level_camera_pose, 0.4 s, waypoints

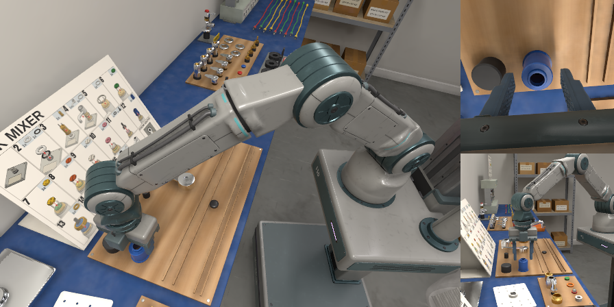R -160 583 229, 0 100 0, 95 0 -31, 54. Camera 641, 6 75 66, 100 -9 0
R460646307500600500595500469054

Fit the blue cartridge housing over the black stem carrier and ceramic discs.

R460654307500600500595500468054
